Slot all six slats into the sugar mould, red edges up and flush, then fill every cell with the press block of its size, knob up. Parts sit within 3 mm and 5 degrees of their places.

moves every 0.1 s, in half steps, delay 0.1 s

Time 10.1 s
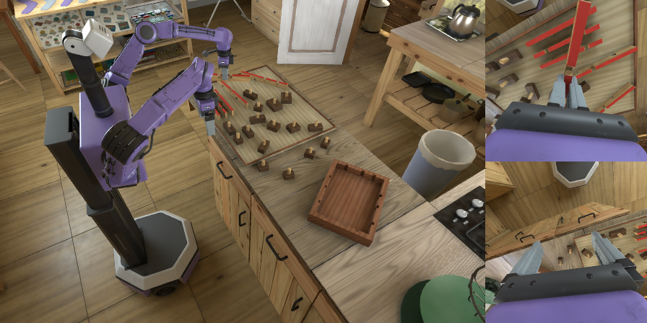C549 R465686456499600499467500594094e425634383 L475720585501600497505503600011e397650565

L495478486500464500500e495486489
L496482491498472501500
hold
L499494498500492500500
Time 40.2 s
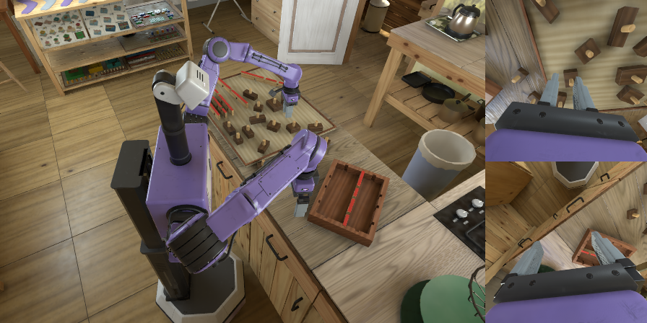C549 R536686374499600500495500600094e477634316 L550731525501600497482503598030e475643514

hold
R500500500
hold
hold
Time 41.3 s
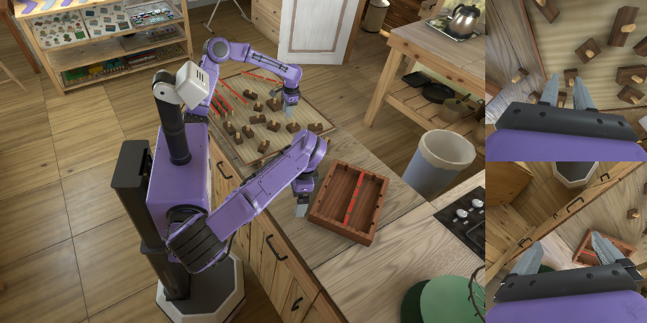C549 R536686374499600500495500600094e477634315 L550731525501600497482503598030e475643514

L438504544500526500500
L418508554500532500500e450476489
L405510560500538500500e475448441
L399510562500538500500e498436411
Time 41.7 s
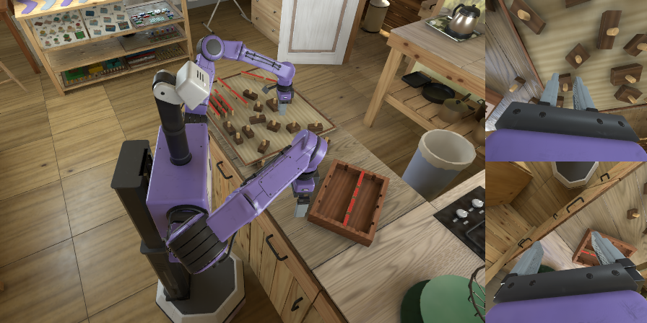C549 R536686374499600500495500600094e477634315 L541732532501600497494503600030e468642517

L404506561503538500500e506450419
L406506562503538500500e505468442
L409506565501538502500e502480462
L407506569500538500500e500488476
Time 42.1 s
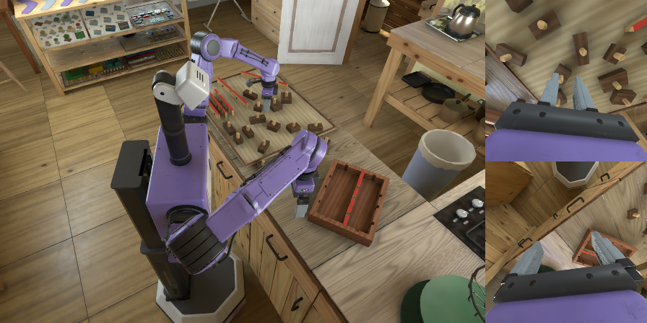C549 R536686373499600500495500600094e477634315 L525734543501600497517502599030e467633504

L404506568500538500500e498492484
L403504564500538500500e496496491
L401504561501538502500e496498498
L399504562501538502500e495502506
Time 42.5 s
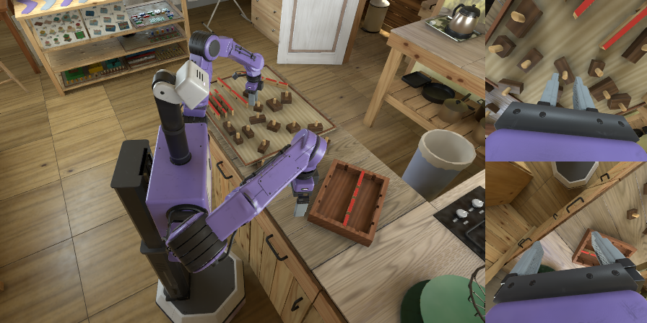C549 R536686374499600500495500600094e477634315 L509735555501600497538503592030e466631501

L400504564501538502500e494504512
L402504565501540502500e493506517
L403506564501540502500e492510523
L403506564503538500500e491512526
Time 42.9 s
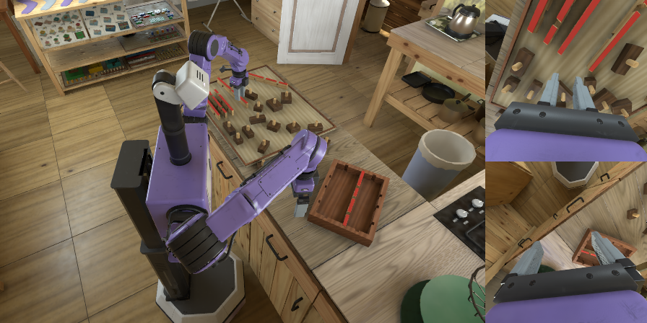C549 R536686374499600500495500600094e477634315 L492735566500600497558503581030e465632503

L402508562501538502500e490516531
L402508562501538502500e490518534
L402514562501538502500e487524541
L408526561500536500500e489530547
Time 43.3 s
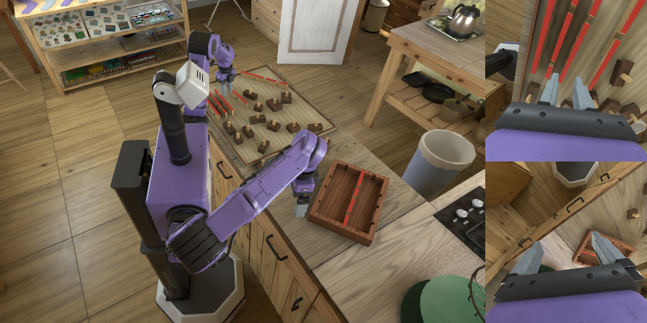C549 R536686373499600500495500600094e477634315 L476736578499600498575502566030e463635508

L426552548502530499500e502538550
L447574533502520499500e517542552
L473578517503510500500e529540541
L489564508501504502500e531534530
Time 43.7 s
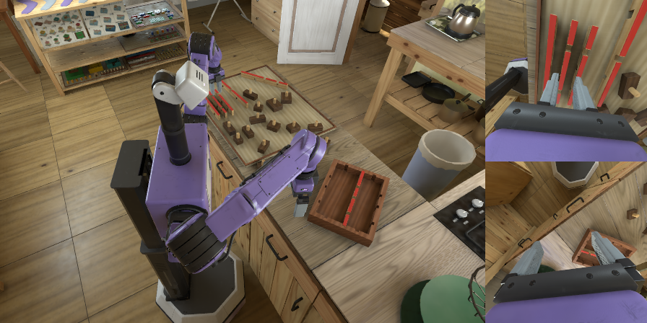C549 R536686374499600500495500600094e477634315 L462744587499600498586502551030e462641516

L498538501e523520515
hold
hold
hold
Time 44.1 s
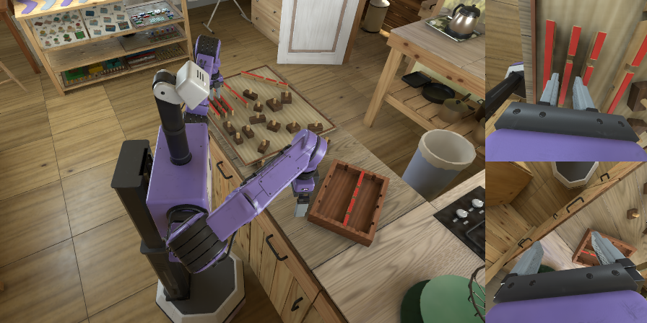C549 R536686374499600500495500600094e477634315 L461752588499600498587502549030e466645520

hold
hold
hold
L500500500
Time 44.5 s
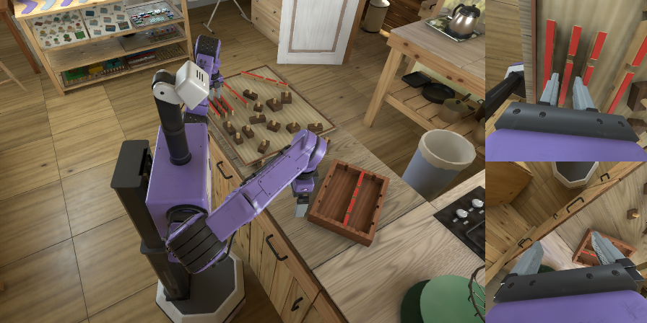C549 R536686374499600500495500600094e477634315 L461752588499600498587502549030e466645520

L500500500
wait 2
L500506500
L500510503e511508505
L500520503e516514508
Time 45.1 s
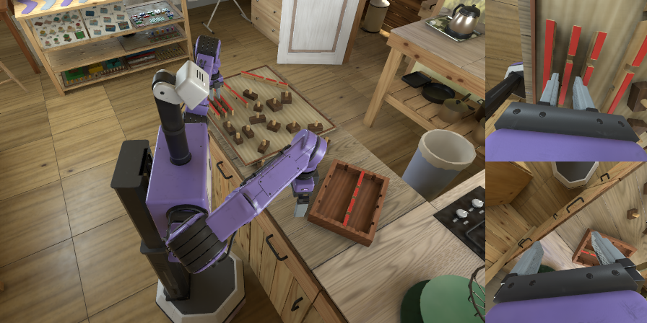C549 R536686374499600500495500600094e477634315 L461753588499600498587502549030e466645520

L500526503e520518510
L500532503501500502500
L500530503
L500526503
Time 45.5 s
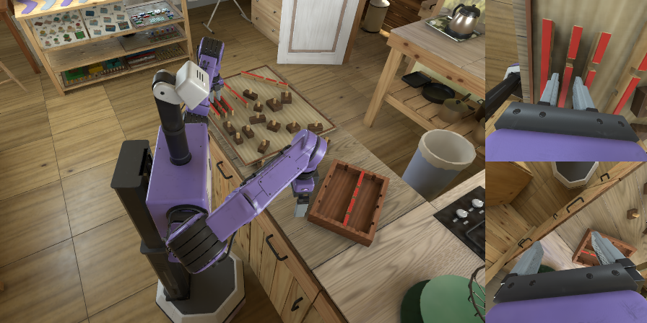C549 R536686374499600500495500600094e477634315 L461757589498600498587503549030e469648522

L501520502
L501512502
hold
R500500500
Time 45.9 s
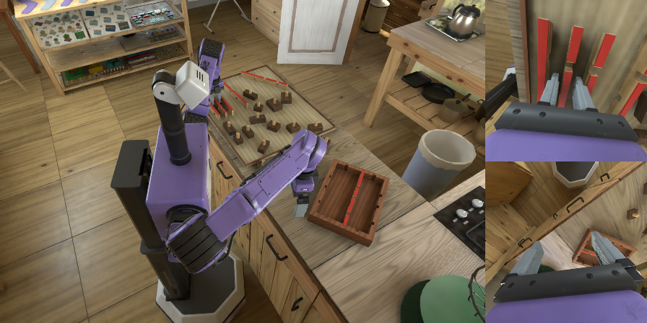C549 R536686374499600500495500600094e477634315 L461761589498600499587503549030e469650524

hold
hold
L499500498500500500470
hold
L500500500
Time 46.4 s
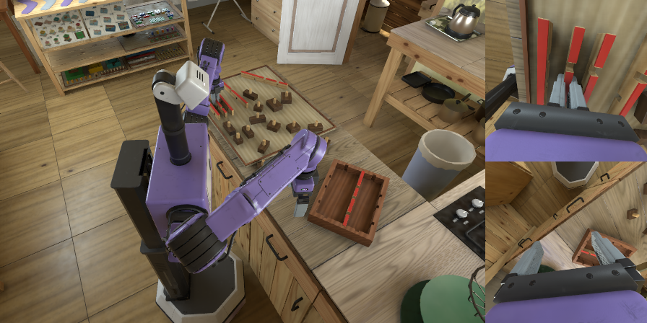C549 R536686374499600500495500600094e477634315 L461761589498600499587503549011e469650524

hold
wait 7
L500478500
L499452498
L500420497
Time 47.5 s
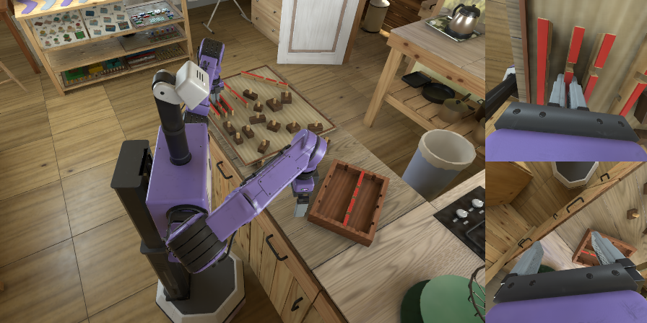C549 R536686374499600500495500600094e477634315 L461760589498600499587503549011e469650524

L503400493e514460454
L515394487500494500500e532464445
L534404478500488500500e541468441
L563434465498476501500e549474441
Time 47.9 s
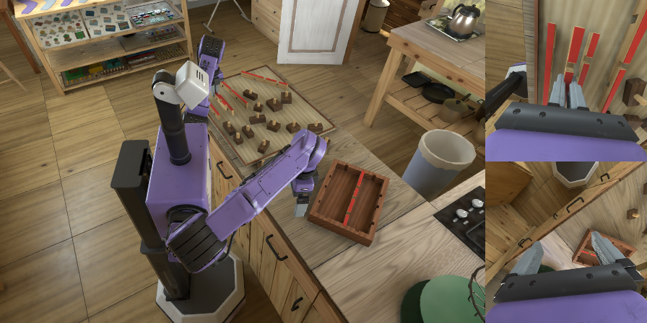C549 R536686374499600500495500600094e477634316 L461745588498600499587502550011e471643516

L587464453498468501500e554482442
L600486444497462500500e559490441
L603492441499462498500e559494441
L606494442499460498500
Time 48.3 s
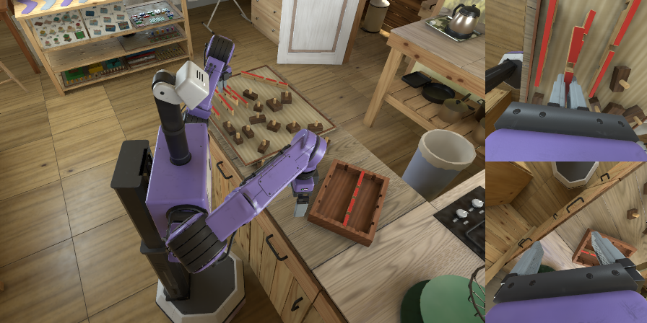C549 R536686374499600500495500600094e477634316 L474736581498600499577503563011e480639506

L607492443499460498500
L608492445499460498500
L608490445499460498500
L607492443500460500500
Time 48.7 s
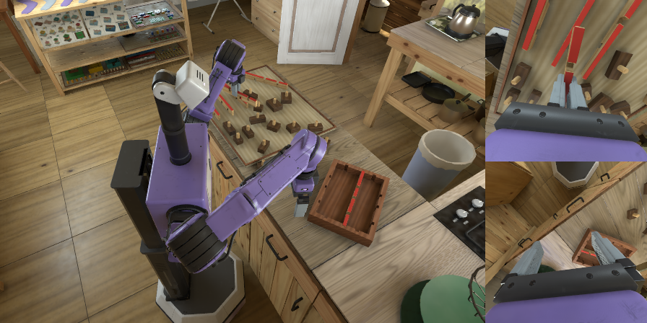C549 R536686374499600500495500600094e477634316 L489735572498600499562502578011e489639495

L605494440500460500500
L603494441500462500500
L603492444499462498500
L604490446499460498500
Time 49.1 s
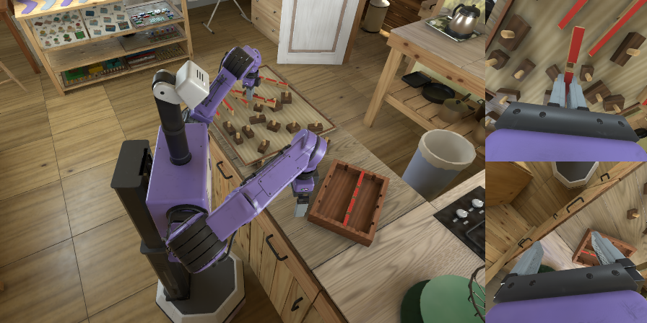C549 R536686374499600500495500600094e477634316 L509734560498600499539502592011e496641485

L605490445499460498500e532520455
L605490445499460498500e531524458
L604492443499462498500e531526461
L603492441499460498500
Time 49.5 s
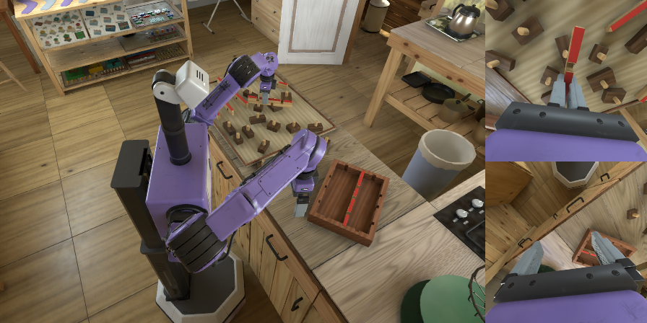C549 R536686374499600500495500600094e477634315 L527732550499600498516502599011e502644477

L601494442500462500500
L586496451500468500500
L565496464499476498500
L537498479499486498500
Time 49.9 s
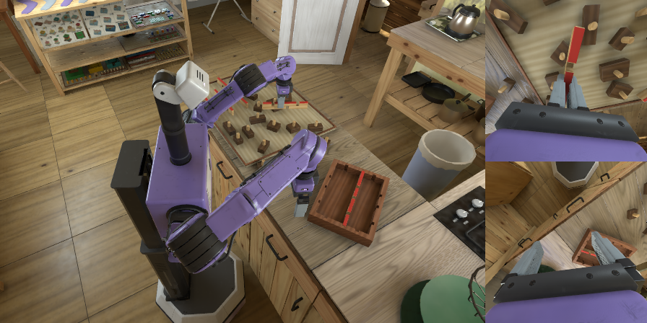C549 R536686374499600500495500600094e477634316 L544731540500600498494502600011e506648472

hold
hold
hold
hold
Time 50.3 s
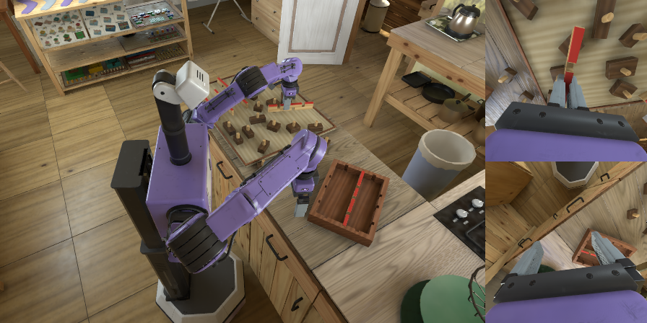C549 R536686374499600500495500600094e477634315 L549731537500600498488502599011e507649471

hold
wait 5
B500500494
B500500483
B500500468
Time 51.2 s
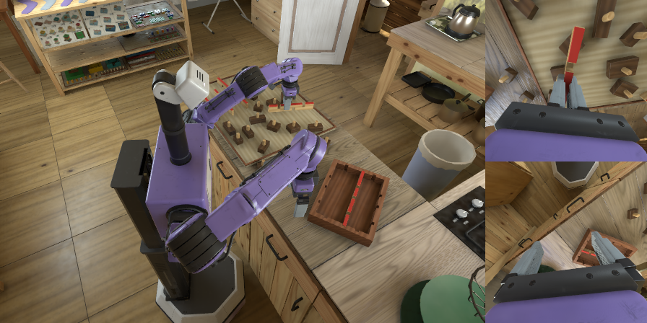C549 R536686373499600500496500600094e477634315 L550731536500600498489503599011e507649471

R499500496 L502498496 B500500455
L503498493 B500500443
B500500434
R498500497 L502498496 B500500428
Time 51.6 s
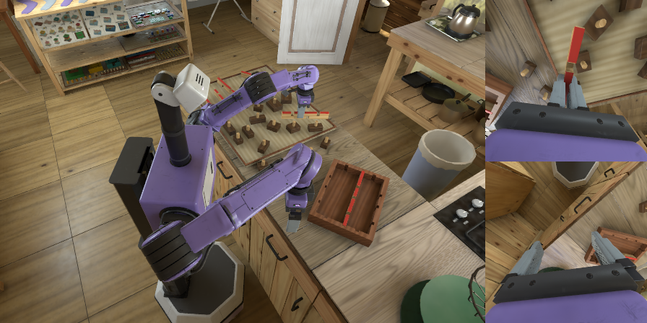C549 R530686360499600500510500600094e465634311 L567731519500600497503503600011e514649462

B500500424
B500500422
B500500422
B500500426
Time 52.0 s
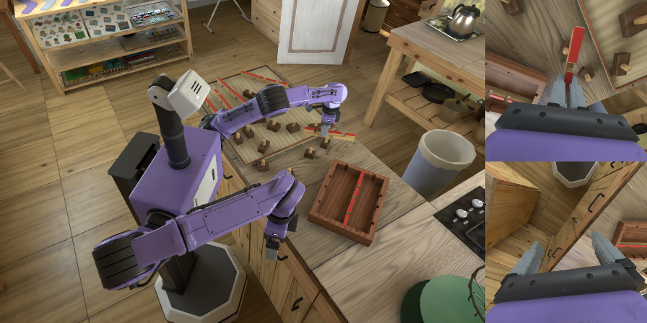C549 R517686340499600500531500595094e444634307 L588731488499600498525502597011e524649444

B500500432
L498500501 B500500440
B500500450
L500500503 B500500463
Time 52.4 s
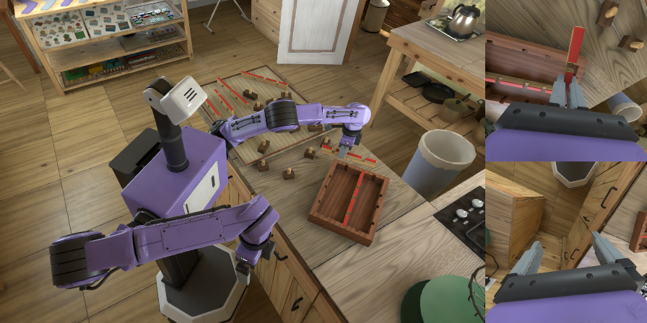C549 R502686326499600501549500587094e423634308 L600731457499600498543502590011e529649426

L501500504 B500500477
R502500503 L501500504 B500500490
L499500506
hold
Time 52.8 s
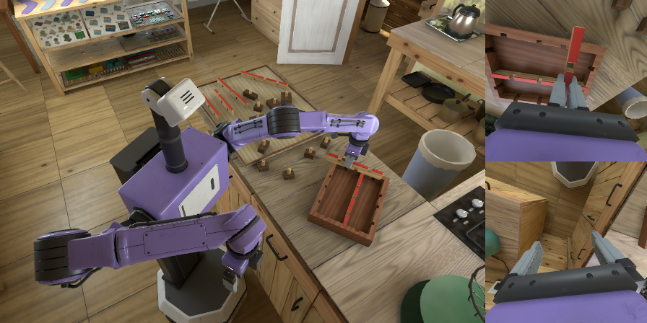C549 R497686323499600501554500584094e416634310 L603731448499600498548502588011e530649419

R501498502 L500500503
hold
hold
hold
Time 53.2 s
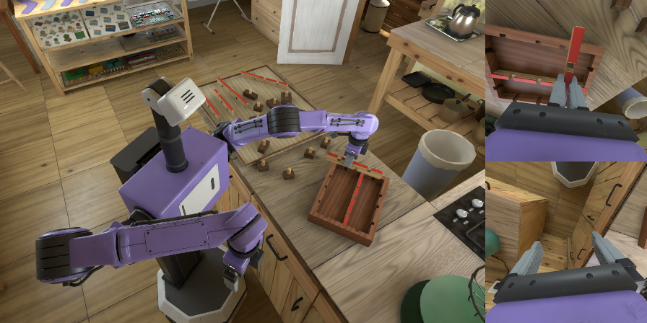C549 R498686323499600501554500584094e416634310 L603731449499600498548502588011e530649419

hold
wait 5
L504506495
L508512487
L515522477
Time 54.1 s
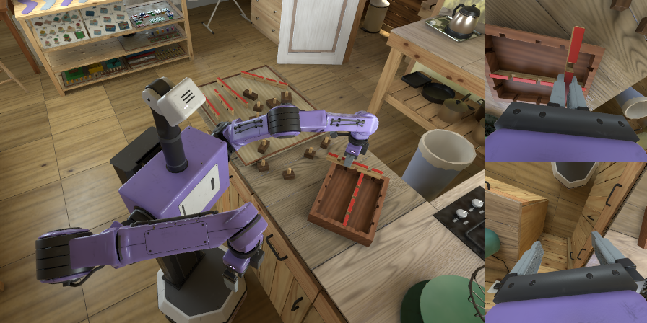C549 R498686323499600501554500584094e416634310 L603731448499600498548502588011e530649419

L521528470
L524534468499498498500
L522540469
L515544477
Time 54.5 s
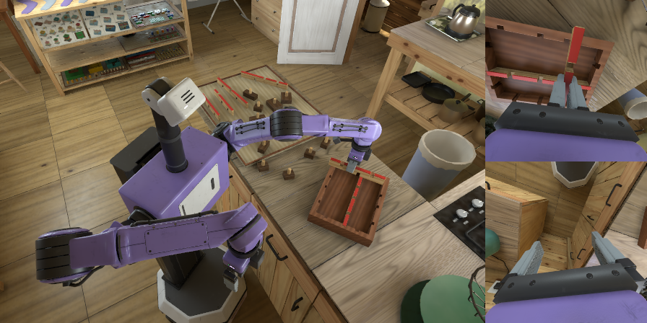C549 R498686323499600501554500584094e416634310 L606735445499600498548502588011e533652418

L508548484
L504542492
L502532496500500500500
L502518499
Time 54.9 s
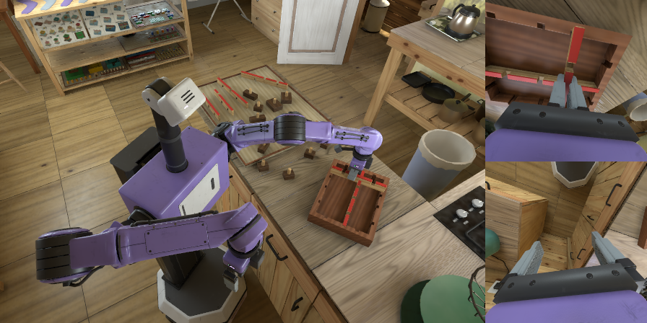C549 R498686323499600501554500584094e416634310 L608744441499600498547503588011e536656418

Le503508493
hold
hold
hold
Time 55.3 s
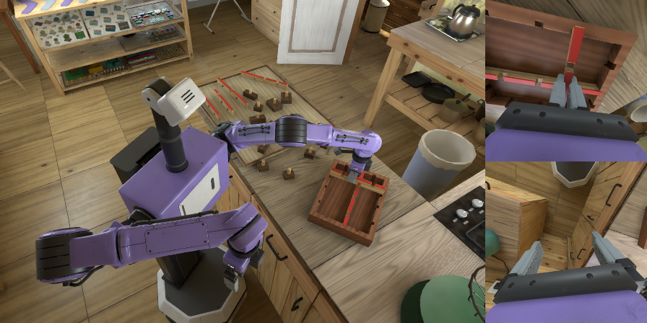C549 R498686323499600500554500584094e416634310 L609746440499600497547503588011e536658417

hold
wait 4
L500504500
L500510500
L500514500
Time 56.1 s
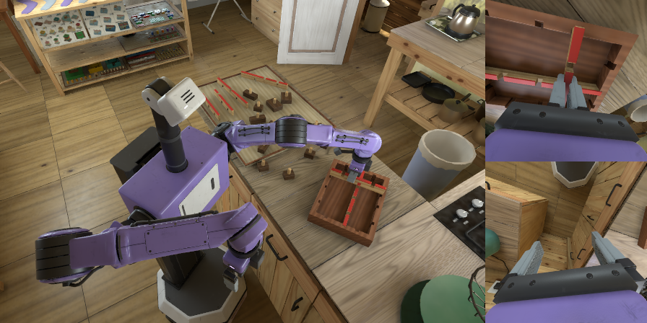C549 R498686323499600501554500584094e416634310 L609746440499600498547503588011e536658417

L500514500
L500510500
hold
hold
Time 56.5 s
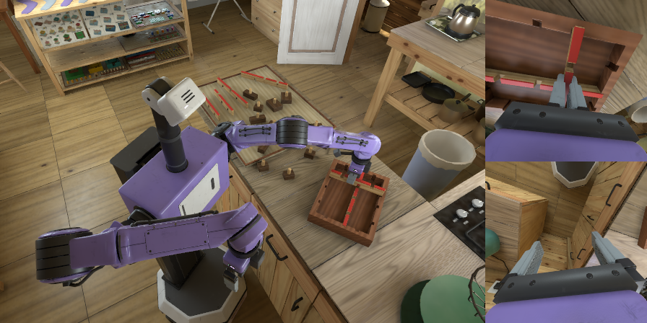C549 R498686323499600501554500584094e416634310 L609749440499600498547503588011e537659417

L499500498
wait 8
L500500500
hold
L501502502
L501504502
L501506502
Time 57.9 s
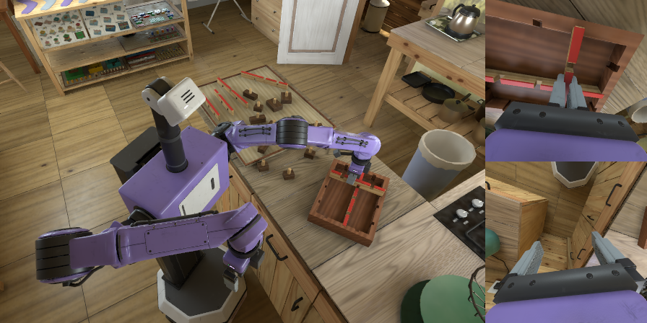C549 R498686323499600501554500584094e416634310 L609749440499600498547503588011e537659417

L500506500
hold
L500504500
L500504500
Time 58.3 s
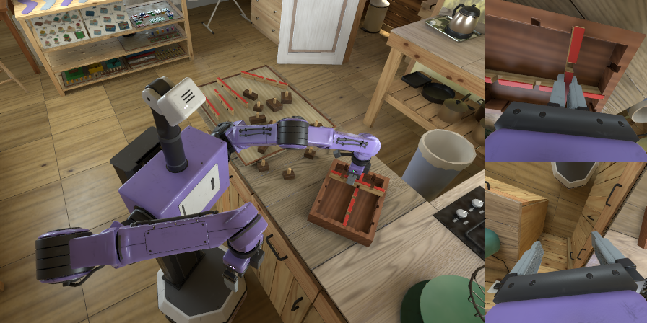C549 R498686323499600501554500584094e416634310 L609750440499600498547503588011e538659417

L500504500
hold
hold
hold
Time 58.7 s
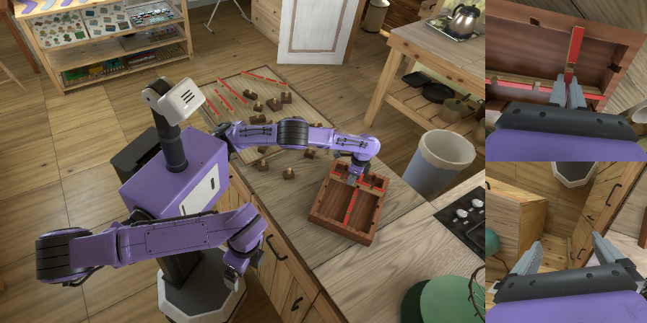C549 R498686323499600501554500584094e416634310 L609751440499600498547503588011e538660417

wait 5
L500502500
L498504501
L498508501
L500508500
hold
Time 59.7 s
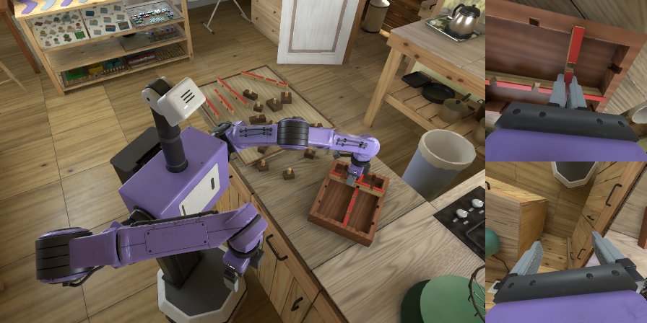C549 R498686323499600501554500584094e416634310 L609752441499600498547503588011e538660417

hold
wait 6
L497502500
L497504500
L497506500
